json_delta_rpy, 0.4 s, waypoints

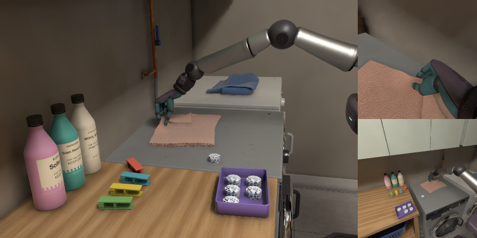R 827 57 4, 2 24 -97, 100 5 4, 0, tips 15 39 124, 16 58 126, 6 44 69, -10 42 60, -21 40 55. Camera 379 1281 474, 28 -90 -33, -96 -28 -5

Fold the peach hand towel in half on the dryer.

{"arm": {"position": {"x": 7.3, "y": 0.5, "z": 2.2}, "rotation": {"roll": 0.0, "pitch": -0.1, "yaw": 0.0}, "grip": 0.21, "thumb": {"thumb_x": -0.2, "thumb_y": -15.7, "thumb_z": 0.0}, "index": {"index_x": -1.9, "index_y": 13.1, "index_z": -0.4}, "middle": {"middle_x": 0.0, "middle_y": -1.0, "middle_z": 4.0}, "ring": {"ring_x": 0.0, "ring_y": -0.6, "ring_z": 4.6}, "little": {"little_x": 0.2, "little_y": -0.9, "little_z": 5.0}}}
